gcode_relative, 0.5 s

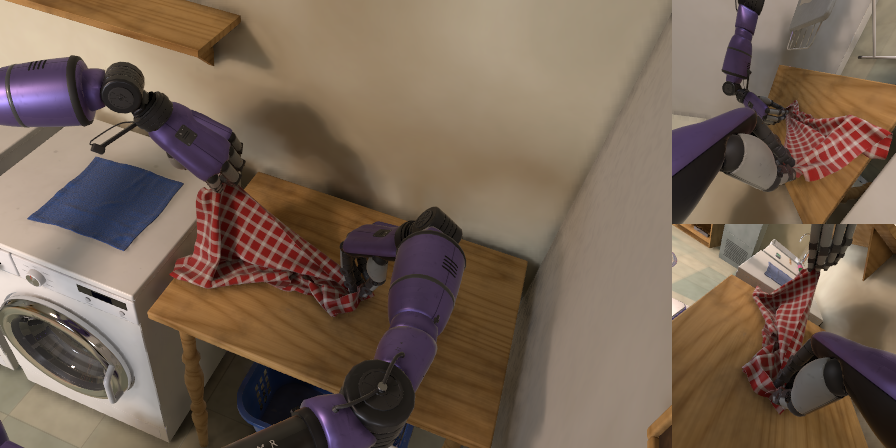R 922 -526 34, 0 0 -100, 31 95 0, 0, tips 26 68 218, 37 93 220, 7 91 219, -22 88 213, -48 91 191. L 917 -114 238, 50 -1 -87, 15 98 8, 0, tips 26 -67 219, 36 -91 221, 6 -90 220, -22 -88 212, -48 -92 191. Camera -44 -713 1222, 68 19 -70, 36 -93 9

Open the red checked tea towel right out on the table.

T1 G91 G1 X0.5 Y-6.2 Z69.9
